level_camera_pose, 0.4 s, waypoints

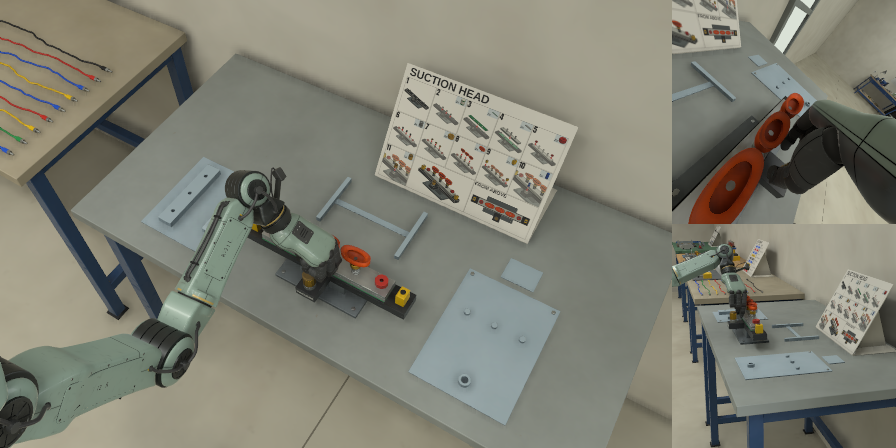R -84 1214 766, 0 100 0, 91 0 -41, 18, tips 24 31 149, 20 84 150, 8 52 90, -14 49 80. Base. Camera 1326, -3 81 59, 100 4 0
R479803442500600500591500459018t500500500i500500500m500500500r500500500 B500500500

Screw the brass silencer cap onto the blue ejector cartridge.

R472803440500600500591500459020t496498500
